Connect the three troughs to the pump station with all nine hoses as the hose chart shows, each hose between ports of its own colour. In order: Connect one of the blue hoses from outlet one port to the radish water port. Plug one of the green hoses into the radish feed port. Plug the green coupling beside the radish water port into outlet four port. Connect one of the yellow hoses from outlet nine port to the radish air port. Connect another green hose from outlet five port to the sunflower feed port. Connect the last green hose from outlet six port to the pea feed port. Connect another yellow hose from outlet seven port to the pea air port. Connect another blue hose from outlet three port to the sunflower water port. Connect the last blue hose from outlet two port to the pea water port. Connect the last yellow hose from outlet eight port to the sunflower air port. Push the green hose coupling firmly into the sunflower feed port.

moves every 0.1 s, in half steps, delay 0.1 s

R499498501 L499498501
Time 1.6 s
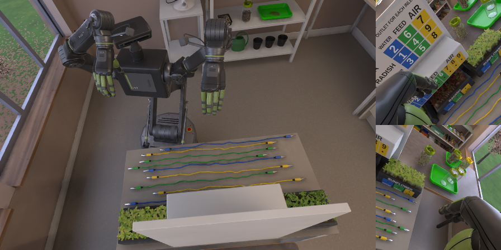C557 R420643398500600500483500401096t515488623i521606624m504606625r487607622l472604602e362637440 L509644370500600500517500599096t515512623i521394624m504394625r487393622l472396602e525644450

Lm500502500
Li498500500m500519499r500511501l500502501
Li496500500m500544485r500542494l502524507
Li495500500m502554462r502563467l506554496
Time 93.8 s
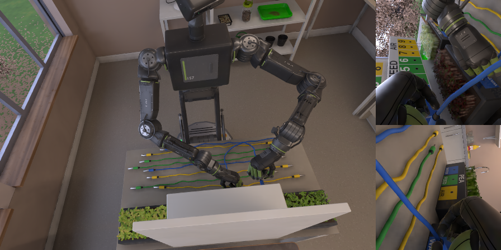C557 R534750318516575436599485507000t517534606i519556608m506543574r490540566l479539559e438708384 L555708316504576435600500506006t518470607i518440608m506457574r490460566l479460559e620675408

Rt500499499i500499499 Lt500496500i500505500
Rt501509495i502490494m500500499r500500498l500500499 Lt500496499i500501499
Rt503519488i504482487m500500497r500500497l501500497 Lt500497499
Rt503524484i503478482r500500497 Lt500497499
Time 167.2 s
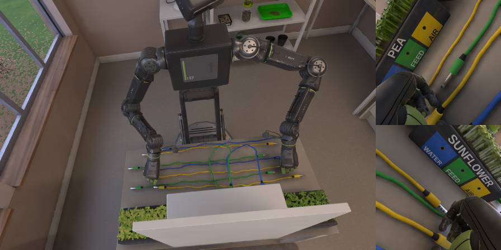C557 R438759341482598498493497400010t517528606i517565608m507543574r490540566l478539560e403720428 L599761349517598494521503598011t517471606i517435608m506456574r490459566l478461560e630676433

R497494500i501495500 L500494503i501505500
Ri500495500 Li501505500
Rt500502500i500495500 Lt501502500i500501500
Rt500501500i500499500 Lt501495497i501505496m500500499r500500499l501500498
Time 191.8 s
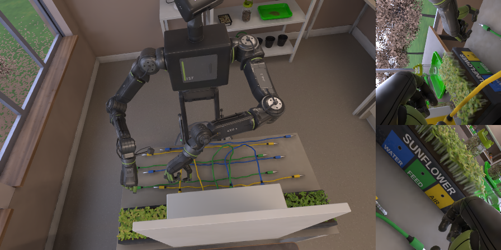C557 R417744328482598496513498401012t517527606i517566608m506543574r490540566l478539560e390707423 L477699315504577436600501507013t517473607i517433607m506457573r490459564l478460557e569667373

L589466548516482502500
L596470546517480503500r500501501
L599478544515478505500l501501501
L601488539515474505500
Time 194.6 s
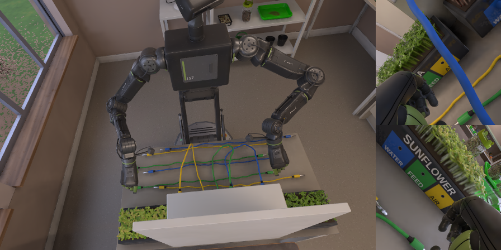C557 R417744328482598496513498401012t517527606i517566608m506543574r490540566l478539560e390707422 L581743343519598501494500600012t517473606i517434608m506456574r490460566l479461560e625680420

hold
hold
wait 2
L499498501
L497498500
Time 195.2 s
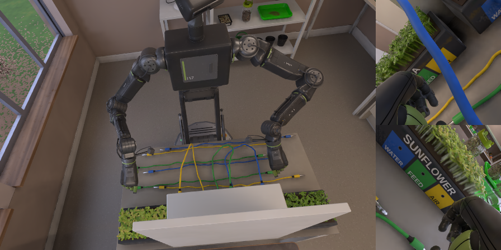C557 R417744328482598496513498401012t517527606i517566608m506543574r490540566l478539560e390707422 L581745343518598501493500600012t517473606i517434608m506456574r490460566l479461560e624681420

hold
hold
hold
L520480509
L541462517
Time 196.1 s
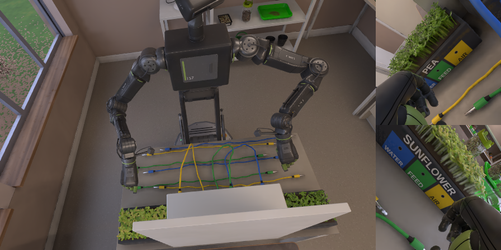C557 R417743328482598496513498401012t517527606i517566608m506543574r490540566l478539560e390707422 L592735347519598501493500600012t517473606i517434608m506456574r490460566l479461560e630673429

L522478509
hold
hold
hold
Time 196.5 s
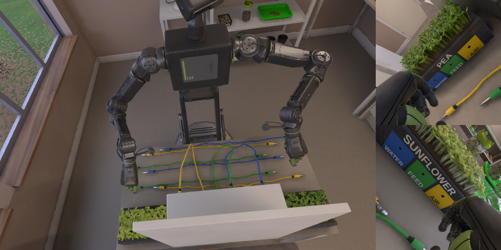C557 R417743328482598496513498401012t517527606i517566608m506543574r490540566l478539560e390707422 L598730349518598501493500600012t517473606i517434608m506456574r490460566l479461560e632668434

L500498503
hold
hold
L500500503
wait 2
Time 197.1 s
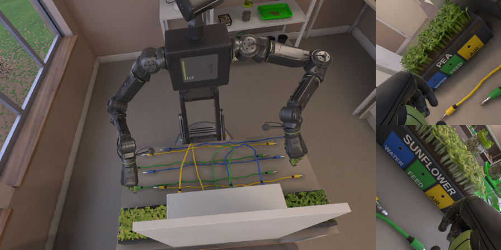C557 R417744328482598496513498401012t517527606i517566608m506543574r490540566l478539560e390707422 L598730349518598501493500600012t517473606i517434608m506456574r490460566l479461560e632668434

hold
L479514495
L458534488e485524461
L441550479
L434552474
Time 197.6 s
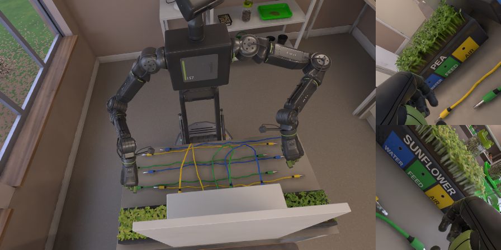C557 R417743328482598496513498401012t517527606i517566608m506543574r490540566l478539560e390707422 L593734348518598501494500600012t517473606i517434608m506456574r490460566l479461560e631671430

L440548480
L455534488
L476516495
L493504501
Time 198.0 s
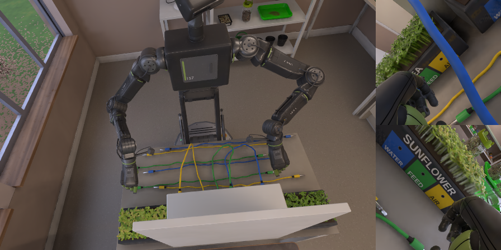C557 R417744328482598496513498401012t517527606i517566608m506543574r490540566l478539560e390707422 L581745343518598501493500600012t517473606i517434608m506456574r490460566l479461560e624680420

hold
hold
hold
hold
L500498500
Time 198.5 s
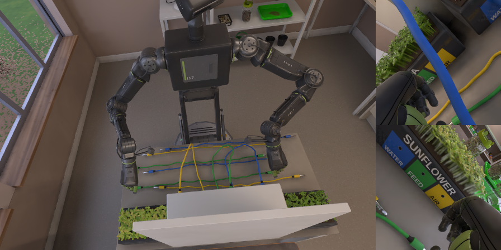C557 R417744328482598496513498401012t517527606i517566608m506543574r490540566l478539560e390707422 L580745342518598501493500600013t517473606i517434608m506456574r490460566l479461560e624681419

hold
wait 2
R503516503496504498500 L499512501496488498500
R506536503493508498500 L497528500493476498500
R507548504492508500500 L496542501492470500500
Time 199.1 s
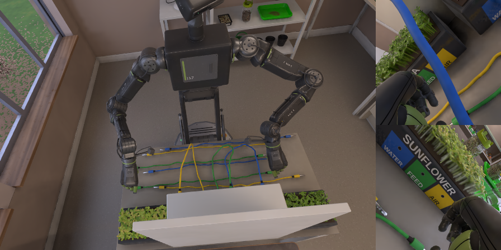C557 R417745328482598495512497401012t517527606i517566608m506543574r490540566l478539560e390708423 L580746342519598501490501599012t517473606i517434608m506456574r490460566l479461560e623682419

R507548502492506500500 L496546501492470500500
R504542502 L497546503494480497500
R501534501 L499540501497490497500
R500524503 L501530501
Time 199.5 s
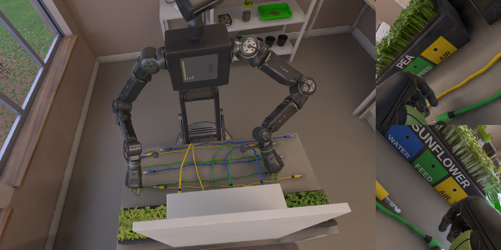C557 R419755328482598491507492401012t517527606i517566608m506543574r490540566l478539560e394713427 L579756342519598500471506595012t517473606i517434608m506456574r490460566l479461560e618690416

R500518503 L500520503
L499508501
L500504500
L501504501t501500501
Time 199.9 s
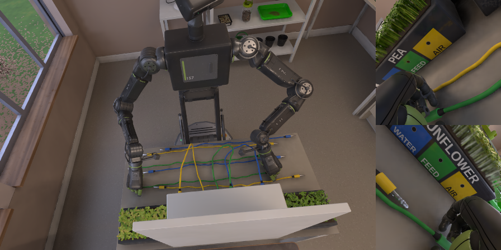C557 R419759328482598491507492401012t517527606i517566608m506543574r490540566l478539560e396714427 L579761342520598499469507595012t517472606i517434608m506456574r490460566l479461560e617692416

hold
Rt500501501
hold
R500500500 Lt502500502
hold
R500502500
Lt502501502
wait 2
R500498500t501505500i501495500 L500500500t501496501i501505500
R500494500t500505500 L500496500t501495500
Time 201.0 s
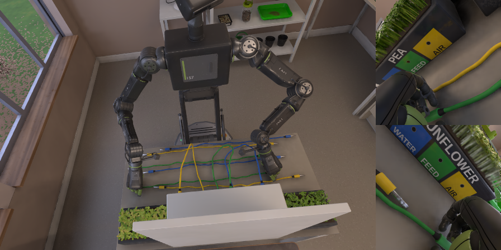C557 R419759328482598491507492401011t517528607i517566608m506543574r490540566l478539560e396714427 L579761342519598499469507595012t517472606i517434608m506456574r490460566l479461560e617692416

Ri500495500 L500496500i500505500
Ri500495500 Li500505500
Rt500501500i500495500 Lt500499500i501505500
Rt500502500i501495500 Lt499503500i500501500
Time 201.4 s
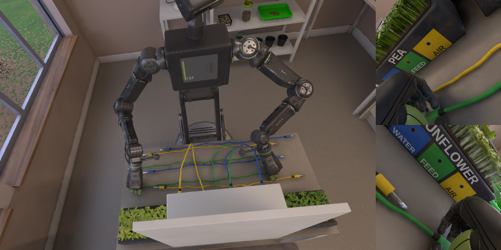C557 R419759327482598491507492401004t517533607i518560608m506543574r490540566l478539560e396714427 L579761342520598500469506595004t518467606i518439608m506456574r490460566l479461560e617692416

Rt501502498i501497498 Lt500495497i501506496m500500499r500500499l500500499
R500496503t501509494i502491494m500500497r500501498l501501498 L500496503t501487493i502511492m500500497r500500497l500500497
R500488503t502515490i503486489r500500497 L501488501500502500500t502483491i503515490
R500476503501500501500t502517490i503485489m500500497r500500497l501500497 L500480500500504500500t502486493m500500497r500500497l501499497e507484496
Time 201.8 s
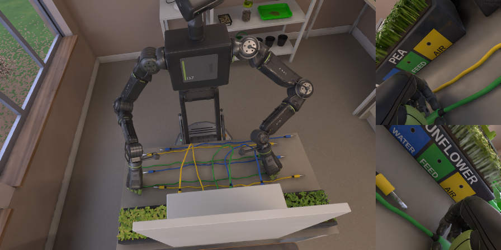C557 R419759328482598491507492401002t518533606i519557608m506543573r490540565l479539559e395714427 L579760342520598500469507595002t518466605i518442607m506456573r490460565l479461558e617692416

R503464503504500507500t502518490i504482489m500500497r500500497l501500498 L499472501503508497500t502485493i504517490m500500497r500500497
R504460502507500510500m500500497r500500497l501500498 L497470503504514496500m500500497r500500497l501499498
R504472502m500500497r500500497l500500498 L497476503507518496500t501485492m500500497r500500497l500500498
Rm500500497r500500497l500500498 L499482501507516496500i504517489m500500497r500500497l500500498
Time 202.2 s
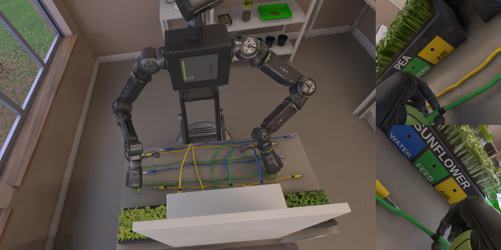C557 R419752328478597493507495400001t518534606i518557608m507543569r490540562l479540556e395712425 L579755342521598500476506597001t518465605i518443608m506456569r490460561l479460555e619689416

L499488501503510497500
R500498500i504483488m500500497r500501497l500501498 Lm500500497r500499498l500499498
hold
hold
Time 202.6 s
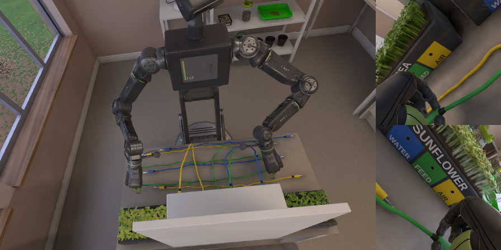C557 R419751328477597494507496400001t518534607i518557608m507543566r490540559l479540553e394712424 L579753342523597501484503599001t518465605i518443608m506456565r490460558l479460553e620687416

R501478516501496504500m500501498r500501499l500501498 L497476514503504497500i504517488m500499498r499499499l500499499
R502454531504492507500 L495452530506508494500
R501440554510490510500 L493436551510514493500
R501438574514486512500m500501500r500501499 L491434569516516491500r500499499
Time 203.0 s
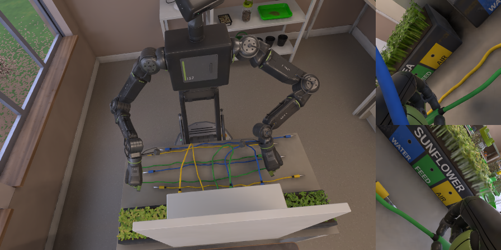C557 R419747331475597495511497401002t518534607i518557608m507544563r490542557l478541551e392710425 L578748345525597502487501599001t518465605i518443608m506455562r490459557l478458551e621685417

R500448591517484512500 L489444582520516489500
R499460598518486513500 L489458587524516491500
R500470602521486513500 L488468592526516492500e512474510
R502474603521486510500 L486474590526516492500
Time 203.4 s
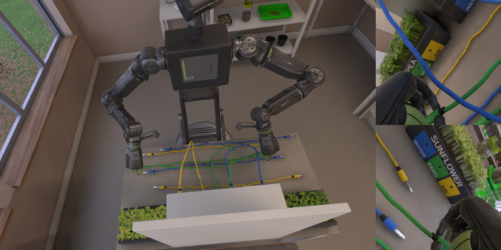C557 R419736349466594502521509403002t519534606i518557608m507545563r490542556l478541551e383701431 L576736362533594511499488599001t519465605i518443608m506455562r490458556l478458551e625678421

R503472593518482510500 L485470580526520492500
R507468577515476510500 L481460565523526492500
R509462547511470509500 L478448535517530495500
R509458516507468504500 L477442508511534497500
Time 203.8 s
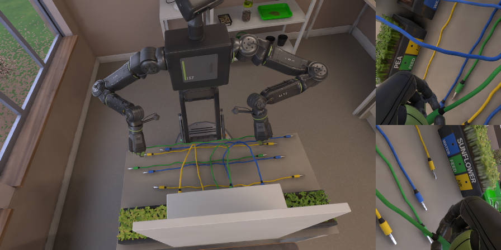C557 R420730369458590507533523408002t519534606i518557608m507545563r490542556l478541551e375689437 L573729379541589521513472595001t518465605i518443608m506455562r490458556l478458551e627674422

R511456495501466501500 L475440488507536499500
R513458482497466500500 L474440478503536500500
R516462479494466497500 L471442475499536501500
R518466478494466494500 L467446476496536501500
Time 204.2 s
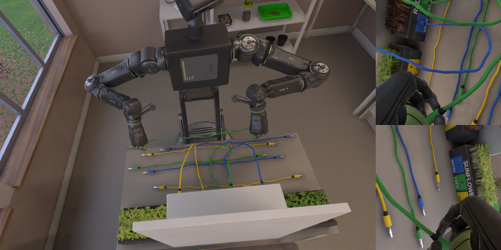C557 R422721369454589497554525420002t519534606i518557608m507545563r490542556l478541551e371680436 L568717378547587514537467587001t518465605i518443608m506455562r490458556l478458551e626670417

R518474475494466494500 L462450475494536503500
R515478469492468494500 L460454472494536503500
R514484465490468493500 L457460466494536503500e484484468
R511488459490468493500 L454464461493536504500
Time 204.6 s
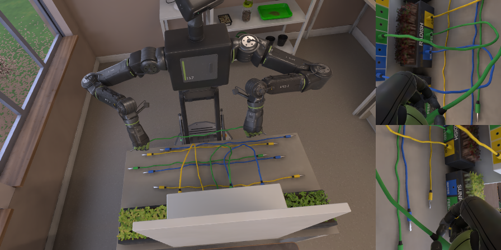C557 R426715363460590482574520435002t519534606i518557608m507545563r490542556l478541551e370676435 L560706371548588497559470575001t518465605i518443608m506455562r490458556l478458551e624667411

R511492456490468493500 L452468458491534505500
R512496458490468490500 L450470456490534504500
R512500455490466490500 L450470456491536503500
R511504454492466491500 L446472455491536503500
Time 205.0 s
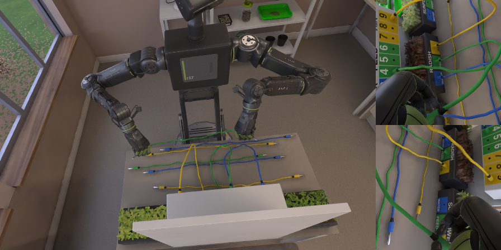C557 R429714353472590468588511454002t519534606i518557608m507545563r490542556l478541551e371677433 L549699361542588480578476558001t518465605i518443608m506455562r490458556l478458551e619665404

R513508452492466491500 L443474452493536501500
R514514451493466493500 L439478450497536500500
R515524449496466493500 L432482449500536497500t500485492i504518487r500499499
R517536448500468494500 L428486444502536493500
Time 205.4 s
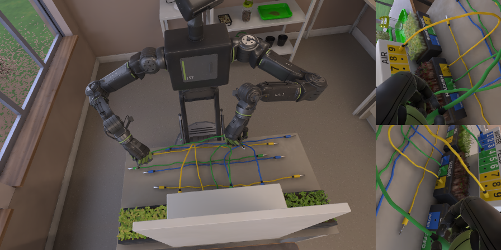C557 R432716341487590457597503477002t519534606i518557608m507545563r490542556l478541551e375684426 L536694349535587466591478536001t518465605i518443608m506455562r490458556l478458551e611665394

R517554448504470496500 L425496441507532487500
R517568448509472497500 L428510439512526483500
R515582452516478499500 L448526436519516482500
R514588457521486499500 L473540437523504481500
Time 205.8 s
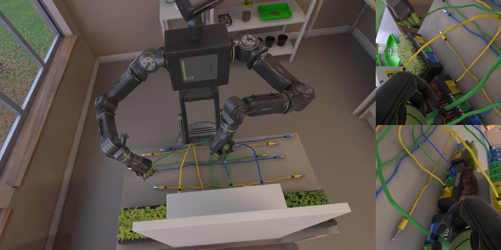C557 R436728329500591459600500500002t519534606i518557608m507545563r490542556l478541551e385695414 L520694335534586463594468512001t518465605i519443608m506455562r490457556l478458551e593662381

R514588462520494501500 L496554440522496482500
R512582469518498502500 L507560449517494486500
R508566479513500502500 L511554465512494492500e459510489
R505546487 L508542479e479510495
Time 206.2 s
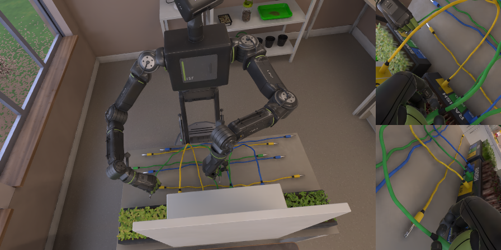C557 R438748320503597474600498507002t519534606i518557608m507545563r490542556l478541551e398701401 L517705322546586477589454506001t518465606i519443608m506455562r490457556l478458551e577663374

R502522496 L504522493500500500500
R500504500500500500500 L503506503500500500500
Rt500517490i504483487r499501500
hold
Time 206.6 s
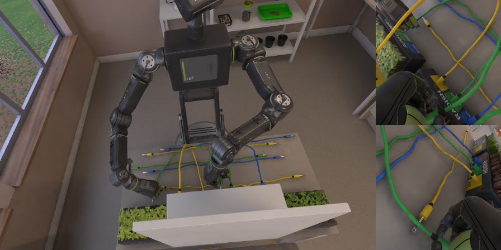C557 R439754318503597477600498507002t519534606i518557608m507545563r490542556l478541551e402703398 L518711320547586480588453506001t517465606i519443608m506455562r490457556l478458551e574664374

hold
R504496496 L504496496
R509492489 L504494490
R509492486 L505494487
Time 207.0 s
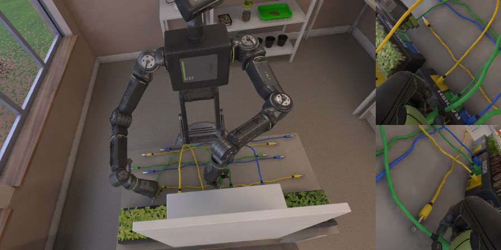C557 R439754318503597477600498507002t518534606i519557608m507545563r490543556l478541551e402702397 L518711319547586480588453506001t517465606i519443608m506455562r490457556l478458551e574664374

R506494486 L503496486
R503496489 L500496489
R502496490 L500496492
R502494490 L502496493
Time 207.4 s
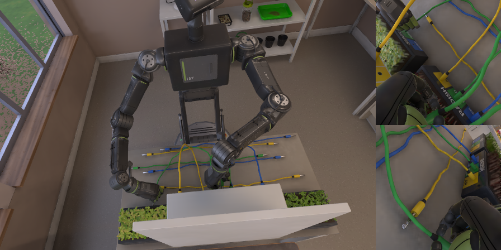C557 R440754315503597477600498507002t518534606i519557608m507545563r490543556l478541551e405701394 L518711316547586480588453506001t517465606i519443608m506455562r490457556l478458551e572663373

R502494490497500500500 L502496493497502500500
R502492496484500501500 L499494496486506502500
R499488501472502499500 L496492498473512506500
R497486503466502499500 L494490500469514508500
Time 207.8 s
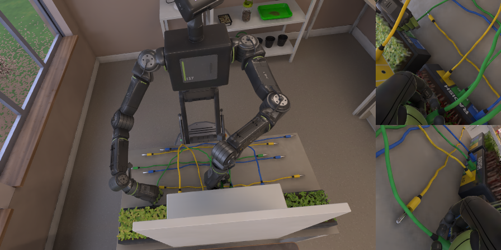C557 R440753312503596472600499507002t518534606i519557608m507545563r489543556l478541551e405702394 L518710313546585476588454506001t517465606i519443608m506455562r490457556l478458551e572663373

R497484500465500498500 L493488498469516508500
R499488496465500498500 L494492494467516509500
R500494494468500498500 L499496493470514509500
R502496490480500499500 L503496489480508505500
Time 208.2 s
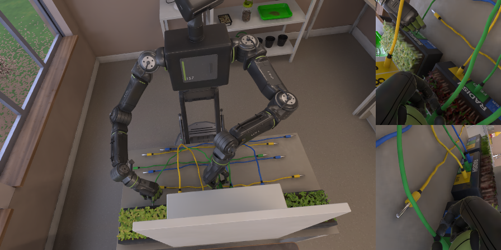C557 R439750311504586449600499506002t517534607i519557608m507545563r489543556l478541551e400706404 L516709312537579452592460506002t518466606i519443608m506455562r490457556l478458551e581666376

R502496487492500500500 L505496485
R502496484 L505498482
R502498487 L503496486500500500500
R503496492 L505496487
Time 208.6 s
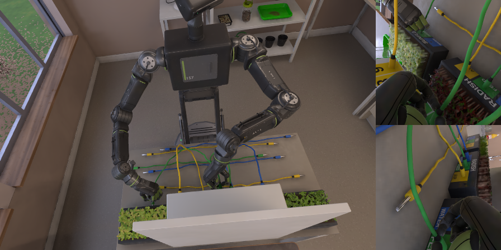C557 R439750309505581442600499507002t518534607i519557608m507545563r489543556l478541551e400707405 L515708310534576444593463506002t519466606i519443607m506455562r490457556l478458551e583668377

R502496493
hold
hold
hold
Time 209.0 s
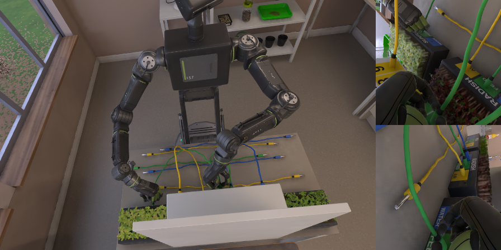C557 R439750308505581442600499507002t518534607i519557608m507545563r489543556l478541551e401707405 L515708310533576444593463505002t519466606i519443607m506455562r490457556l478458551e583668377

hold
R502496496
hold
Rt500513493i502487492 Lt499488494i502512493
R501496501t500504498i501496498 L504498499t500496498i501504498
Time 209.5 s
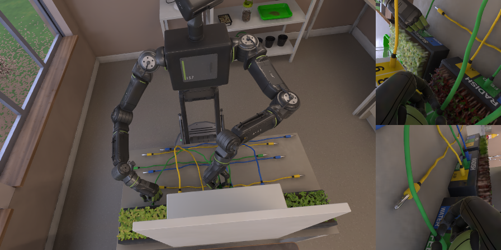C557 R439750308505581442600499507002t518534607i519557607m507545563r489543556l478541551e401707405 L515708309533576444593463505002t519466606i519443607m506455562r490457556l478458551e583668377

R501498507t499499500i499501500 L504500504497500500500t500501500i500499500
R501500518492500500500t499496500i498503500 L505502517492502500500t500504500i500497500
R499500525483500500500t500494500i499506499m500500501 L504502527487506498500t499506500i499494500m500500501r500500501
R499500523t500494500i499507499m500499505r500500503l500499501 L502500523490504498500t499506501i499493500m500501505r500501502l500501501
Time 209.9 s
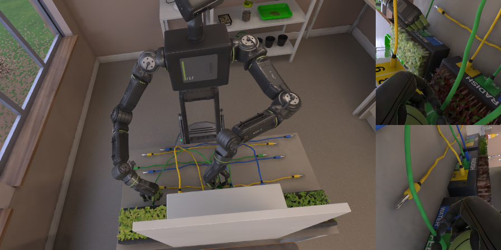C557 R439750309505579439600499506005t518532607i519559608m507545563r489543556l478541551e399708407 L516708310533574441593463506005t519468606i519441607m506455562r490457556l478458551e585668378

R501496510494500500500t500499500i499505500m500498507r500498506l501498505 Lt499501500m500502507r500502506l501502505
R503498503m500499507r501496505l500499504 Lt499499500i499498501m500502508r500501504l500501504
Rm500500506r500498505l501499506 L501500501i499500500m500500506r500501506l500501502
Rr500499504 Lm500499504r500501505l500501504
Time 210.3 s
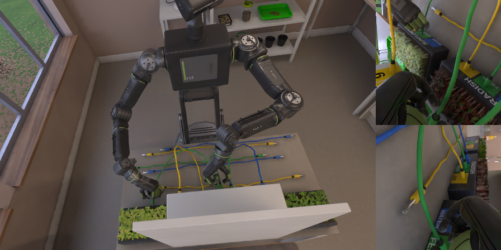C557 R439750311505575434600499506011t518528607i518565607m507543570r490541561l478540555e397709412 L515708313532571437593463506011t518472607i518435608m506457569r490459560l479460555e587669379

Rr500501503l501500504 L503498503
R504496504r500500502l500500502 L504496504m500500502r500500502l501500504
Rr500500501 Lm500500501
hold
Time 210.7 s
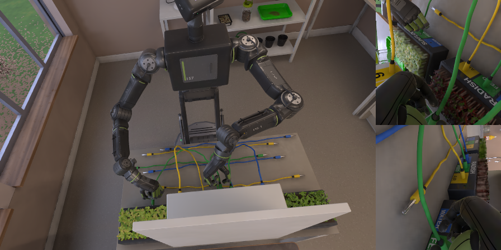C557 R439750311505576435600499506011t518529607i517565607m507544574r490540565l479539559e398709412 L516708313532571437593463506011t518472607i517435608m506457573r490460565l479461559e587669379

Rm500500501
hold
Rt500501500i500499500 L501498504t500499500i500501500
Rt500505500i501495501 Lt500495500i501505500
L501498501
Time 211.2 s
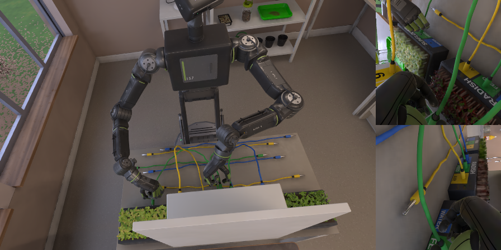C557 R439750311505576435600499506010t518529607i518565608m507544574r490540566l478539560e398709412 L516708313532571437593463506010t518471607i518435608m506457574r490460566l479461560e587669379

Ri501495500 L503498500i501505500
Ri501494500 Lt500498500i500505500
Rt500501500i500495500 Li500505500
Rt500502500i500495500 Lt500498500i500505500
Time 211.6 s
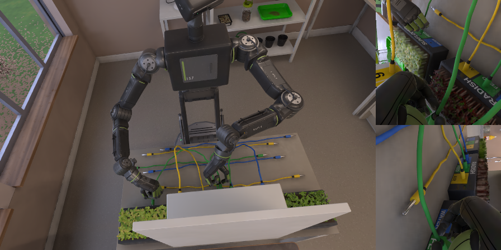C557 R439750311505576435600499506001t518534607i519557608m507544574r490540566l478539560e398709412 L516708313532571437593463506002t518466607i518442608m506457574r490460566l479461560e587669379

Rt500503500i501495500 Lt500497500i501505500
Rt500503500i501495499 Lt500497500i500500499
Rt500505497i501494496m500500499 Lt500496497i501505497l500500499
Rt502515491i503485490m500500497r500500497l501500498 Lt502486491i503514491m500500497r500500498l500500498
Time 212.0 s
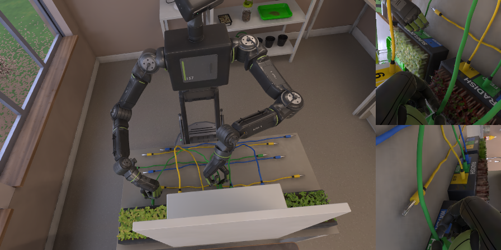C557 R439750312505576435600499506000t518535607i519554609m507544574r490540566l478539560e398709412 L516708313532571437593463506000t518464607i519444608m506457574r490460566l479461560e587669379

Rt503523484i505478482 Lt503479485i505522484r500500497l500500497
R501496501m500500497r500500497l501500497 Lt503477484i505522483m500500497r500500497
Rt502520487i504481486m500500497r500500497l501500497 Lt503480486i505520485m500500497r500500497l501500497
Rt501515491i503485490m500500497 Lt502484490i504517489m500500497r500500497
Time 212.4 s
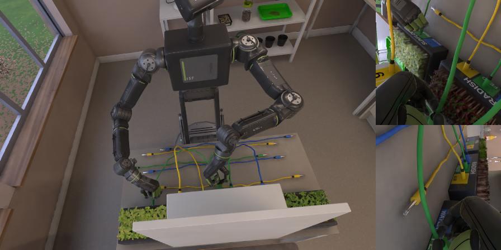C557 R439751311505576435600499506000t518537606i519552608m507544571r490540563l479539557e398709412 L516708313532571437593463506000t518462605i519446607m506457571r490460563l479461557e587669379

R502494496t500511494i502489493m500500497r500500497l500500498 L503496500t501488493i502513492m500500497r500500497l501499498
R503496492i502488493m500500497r500500497l500500498 L503496494t501490495i502511494m500500497r500500497l500500498e497492497
R503494486t501513493i502487492m500500497l500500498 L505496487m500500497l500500498
R503494477t501516491i503485490m500500497r500501498l500501498 L506498480t501488494i502513493m500500497r500499497l500500498
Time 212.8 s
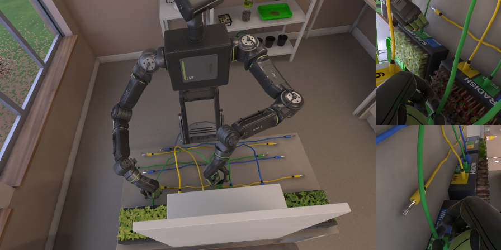C557 R439750311505576435600499506000t518536606i520552608m507544567r490540559l479539554e398709411 L516708312532571437593463505000t519463606i520446607m506457566r490460559l479460554e587668379

R502496470t501518490i503483488m500500497r500501498l500501498 L508500473t501486492i502515491m500500497l500499498
R501494466t502520488i504481486m500501498 L508498468t501483490i503517489m500499498
R502494468t502522486i504480484m500501498r500501499l500501499 L508496465499500501500t502481489i504518488r499499499l500499499
R502494470t503524484i505478482 L508498470t502479487i504520486m500499499l500499499
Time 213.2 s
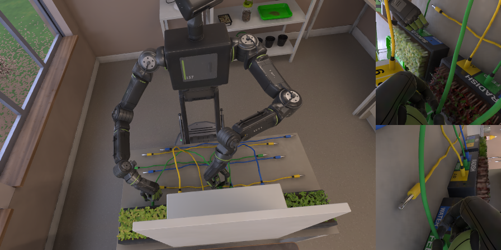C557 R440751308505576435600499507000t519537605i519552607m507545563r490541557l479540552e400709408 L516708310532571437593463505000t518463605i519446607m506456563r491459557l479459552e585668378

R502492473r499502499l500501499 L508496476t503477486i505522485r499498499
Rt502523486i504479484
Ri505479485
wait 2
R503492486t502520489i504482488m500500501r500500501l500500501 L505496485t502481489i504518488m500500501r500500501l500500501
